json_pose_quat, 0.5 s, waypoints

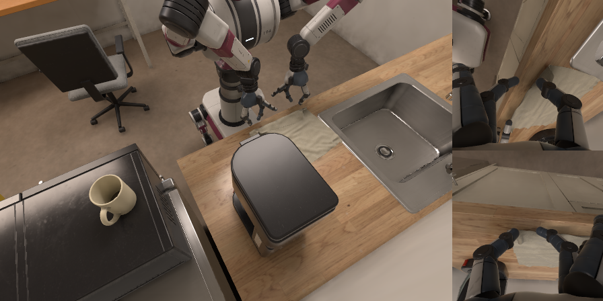R 383 -84 948, 29 0 -96, -16 99 -5, 28, tips 0 -24 145, 23 102 129, 0 22 147, -23 100 131. L 381 131 949, 28 -1 -96, 89 37 26, 28, tips 0 24 145, 23 -98 133, 0 -22 146, -23 -103 129. Camera 886 -437 1723, -47 20 -86, 46 88 -5
{"right": {"position": [0.383, -0.084, 0.948], "rotation": [0.148, -0.084, 0.985, -0.012], "gripper": 0.028, "thumb": [0.000, -0.024, 0.145], "index": [0.023, 0.102, 0.129], "middle": [0.000, 0.022, 0.147], "ring": [-0.023, 0.100, 0.131]}, "left": {"position": [0.381, 0.131, 0.949], "rotation": [0.119, 0.557, 0.819, 0.075], "gripper": 0.028, "thumb": [0.000, 0.024, 0.145], "index": [0.023, -0.098, 0.133], "middle": [0.000, -0.022, 0.146], "ring": [-0.023, -0.103, 0.129]}}

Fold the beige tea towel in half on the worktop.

{"right": {"position": [0.365, -0.079, 0.964], "rotation": [0.065, -0.119, 0.991, -0.006], "gripper": 0.029, "index": [0.023, 0.103, 0.129], "ring": [-0.023, 0.103, 0.129]}, "left": {"position": [0.365, 0.144, 0.964], "rotation": [0.047, 0.562, 0.825, 0.031], "index": [0.023, -0.100, 0.131], "middle": [0.000, -0.023, 0.147]}}
